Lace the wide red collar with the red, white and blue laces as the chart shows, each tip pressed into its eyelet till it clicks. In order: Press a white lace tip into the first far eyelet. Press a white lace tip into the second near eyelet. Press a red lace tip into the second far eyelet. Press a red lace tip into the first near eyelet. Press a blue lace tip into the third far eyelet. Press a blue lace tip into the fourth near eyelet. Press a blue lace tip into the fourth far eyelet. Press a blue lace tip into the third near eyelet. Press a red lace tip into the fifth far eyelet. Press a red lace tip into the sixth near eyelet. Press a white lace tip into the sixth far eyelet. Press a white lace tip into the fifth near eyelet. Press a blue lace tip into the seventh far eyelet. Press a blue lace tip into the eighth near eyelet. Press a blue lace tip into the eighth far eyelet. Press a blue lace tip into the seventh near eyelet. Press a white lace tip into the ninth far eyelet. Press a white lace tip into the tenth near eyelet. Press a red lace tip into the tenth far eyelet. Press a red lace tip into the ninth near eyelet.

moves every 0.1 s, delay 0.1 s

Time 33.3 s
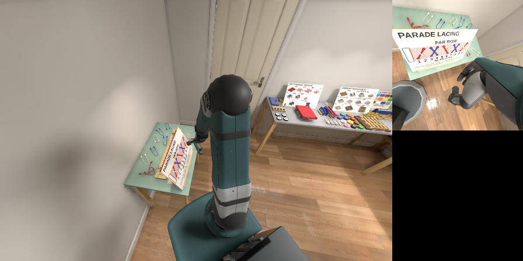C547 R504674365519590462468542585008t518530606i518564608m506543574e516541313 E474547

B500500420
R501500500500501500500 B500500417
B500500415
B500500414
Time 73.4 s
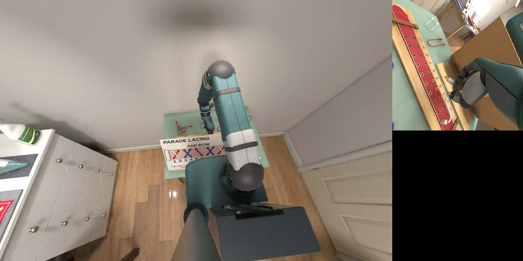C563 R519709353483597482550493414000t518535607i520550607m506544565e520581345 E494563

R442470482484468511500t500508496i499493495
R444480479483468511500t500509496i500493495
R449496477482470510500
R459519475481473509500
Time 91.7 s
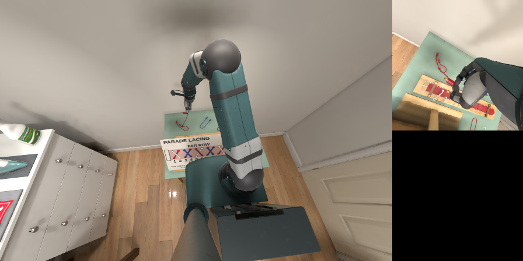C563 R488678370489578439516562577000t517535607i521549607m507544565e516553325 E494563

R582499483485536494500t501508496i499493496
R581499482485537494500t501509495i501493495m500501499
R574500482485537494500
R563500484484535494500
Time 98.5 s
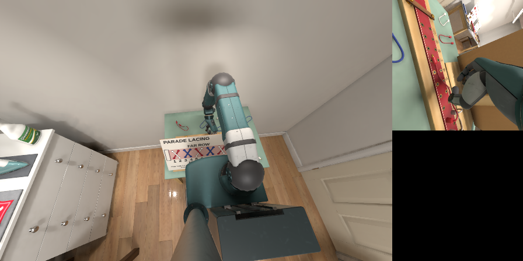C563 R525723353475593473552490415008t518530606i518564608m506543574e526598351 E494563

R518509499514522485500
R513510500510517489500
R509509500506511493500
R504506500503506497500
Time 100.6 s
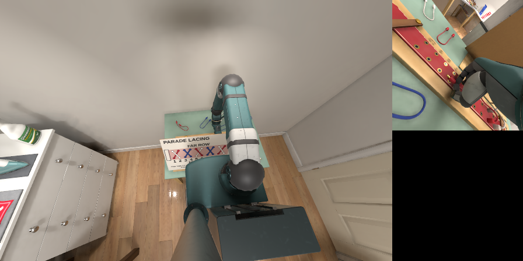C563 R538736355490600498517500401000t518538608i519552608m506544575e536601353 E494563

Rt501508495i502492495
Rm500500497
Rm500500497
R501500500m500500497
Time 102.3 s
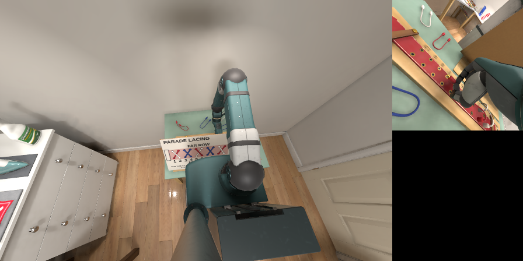C563 R538727355490599498518500402000t518538607i519552608m506545565e536593351 E494563

R477476494490480511500i501496498
R466480490486472515500t500505497i501495498
R459488489484469517500t500506497i501495497m500500499
R457495488483469518500i500494497
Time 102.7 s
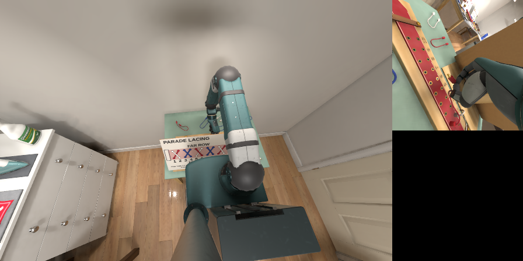C563 R526718351477594477549490413000t518538607i520552608m506545565e528589349 E494563

R456499488481469518500t501508496i501493496m500500498
R456500488480470518500
R455500488479471518500
R456500488478473517500
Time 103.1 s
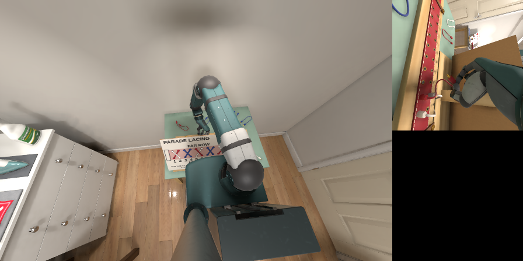C563 R507717344474576441584488447000t519538607i521551608m506545563e512599347 E494563

R460502488478476516500
R468504489480480514500
R486508492485489511500
R503512495491497507500
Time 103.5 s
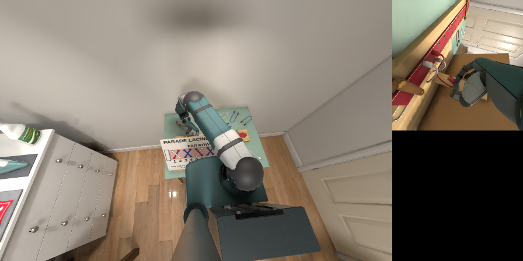C563 R491716338485549414598497481000t519538607i521551608m506545563e498614342 E494563

R509509499t500507496i499494496
Rt500505498i499496498
Rt499504498m500500501
R500501500
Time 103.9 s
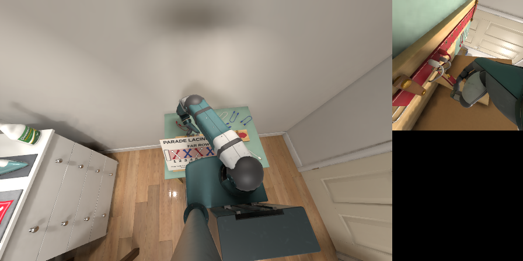C563 R493719337483544412598500481000t518538607i519552608m506545563e498620342 E494563

Rm500500502
Ri500496498
hold
R500504500
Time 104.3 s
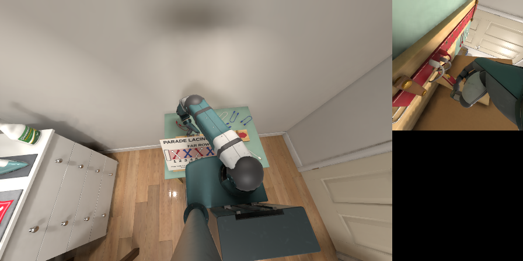C563 R493719337483544412598500481000t518538607i519552608m506545565e498620342 E494563

R500509500
R500515500
R500517500
R501515499
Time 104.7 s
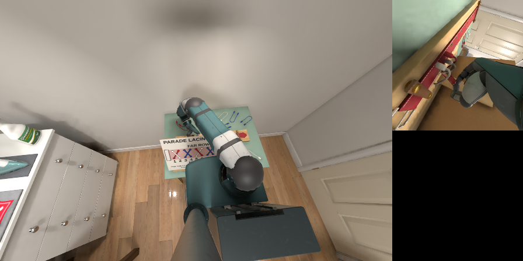C563 R493724337483544412598500481000t518538607i519552608m506545565e498624342 E494563

R501510499
R500506500
R500504500
R500503500
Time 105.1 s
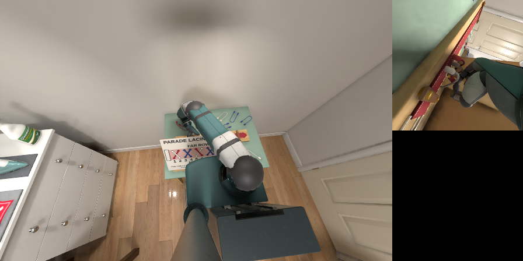C563 R493728337483544412598500481000t518538607i519552608m506545565e499629341 E494563

R500502500
R500502500
R500502500
hold
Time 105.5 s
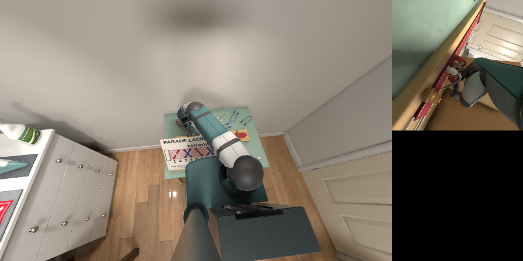C563 R493729337483544412598500481000t518538607i519552608m506545565e499630341 E494563

R500502501t500506497i501495497
R501501503m500500499
R501501505500501500500t501507496i502494496
R502501507t501508496i502493496
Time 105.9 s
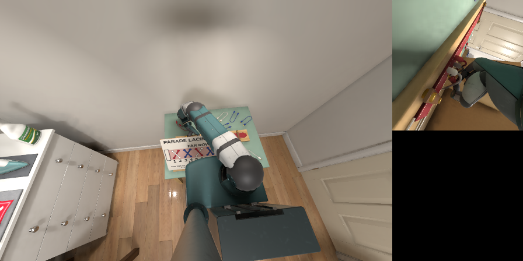C563 R493729338483544412598500481000t518538607i519552608m506545564e499631341 E494563

R502502507500501500500t501509495i501492495m500500499
R501502507500501500500
R501503508500501501500
R500504509500501501500
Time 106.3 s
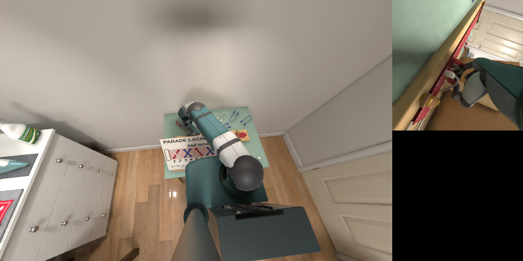C563 R494728340481545412598499479000t517538607i524551608m506545563e500632342 E494563

R499504509i497494496
R498504508i497494496
hold
R499502502
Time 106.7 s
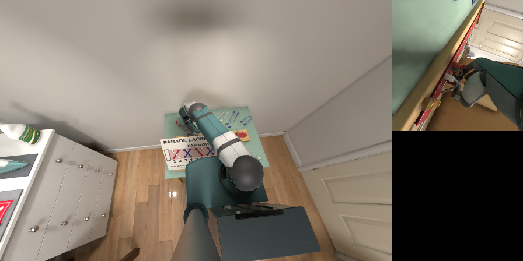C563 R494729342480545413597500477000t516540606i520551608m506545563e502633342 E494563

Ri502493495
hold
hold
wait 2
R499502500
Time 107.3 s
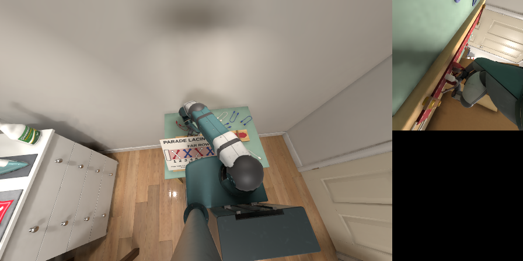C563 R494729342480544413597500477000t516540606i519551608m506544563e502633342 E494563

hold
R500503500
R501505500
R500506499
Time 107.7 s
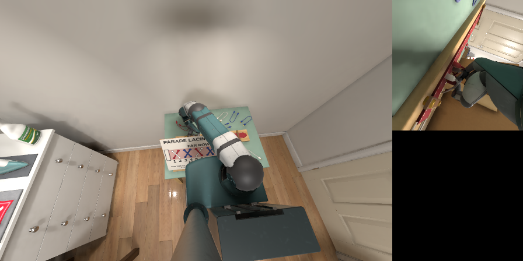C563 R494729342480544413597500478000t516540606i519551608m506544563e502634342 E494563

R499506499
R500506500
R501506500
R501506501
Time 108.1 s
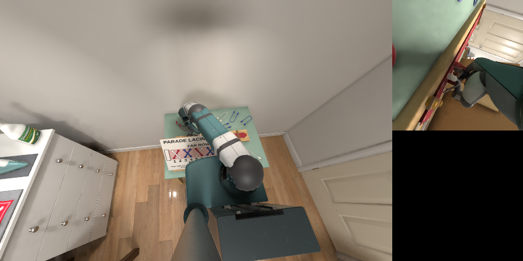C563 R493730342480545413598500478000t516540605i519551608m506544563e501635342 E494563

R500500501500500500500
hold
hold
R500502500499500501500
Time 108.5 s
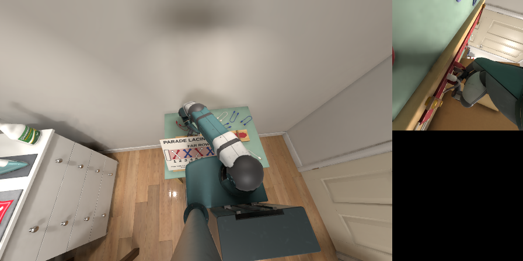C563 R494730341480545413597499478000t516540606i519551608m506544563e501634341 E494563

hold
hold
R500501500
R500500500499500501500t502504498i501496497m500500501
R500499500t502497500i500504499m500499505
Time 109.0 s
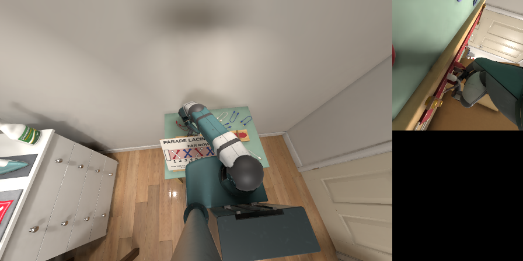C563 R493730341480545413598500478000t516540606i519551608m506544563e501634341 E494563

R500497500t501491501i498511500m500499509
R501492502t501490501i498512500m500499506
R502487505500501500500t501491501i499511501
R502481507500502500500t500496500i499505500m500500502
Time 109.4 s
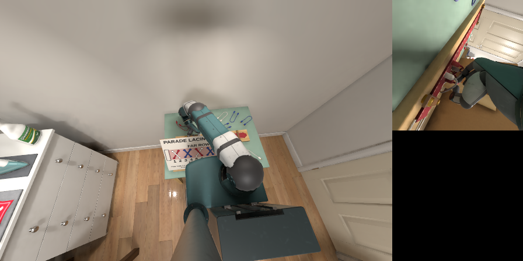C563 R494727342480544412597500478005t517532606i518562607m506543571e502633342 E494563

R503477509500502502500t500499500i500501500
R509484515503501512500t500501500i500499500m500500504
R517496522508500523500m500500502
R520503525512497530500i500499500
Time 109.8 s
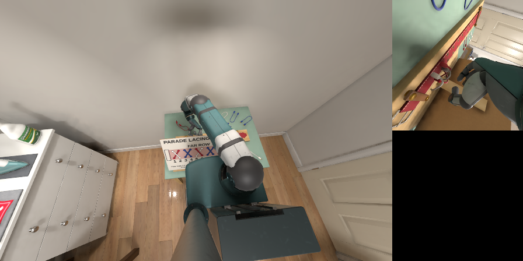C563 R496720347473544414596512476009t518530606i518565608m506543573e504623345 E494563

R519504524515492533500m500501501
R517504523518488532500
R517504524520485529500
R518505524521483527500
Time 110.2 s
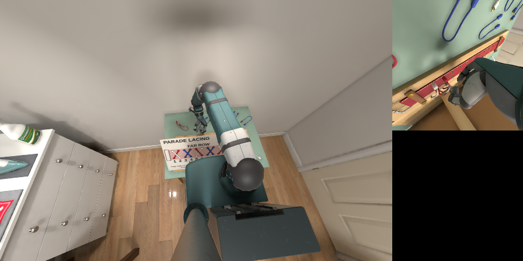C563 R504722358462547420581558495008t518530607i518564608m506544574e515608350 E494563

R518505524523480524500
R517504524524477521500
R516504525525476517500
R516504524526474514500
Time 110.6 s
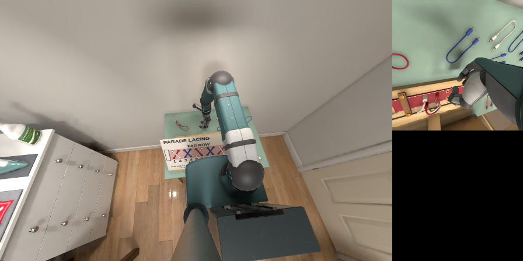C563 R513725368468560426553576539008t518530607i518564608m506544575e524595350 E494563

R517504524526473510500
R517504524526473507500
R517504524527472503500
R517504523528472500500
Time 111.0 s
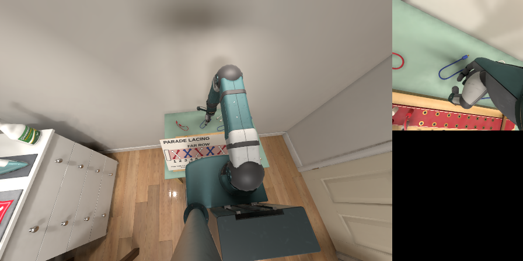C563 R521727379485581444519558579008t518530607i518564608m506544575e530588349 E494563

R517504523527472496500
R517505523527473493500
R516507522527474490500
R514509519525477489500
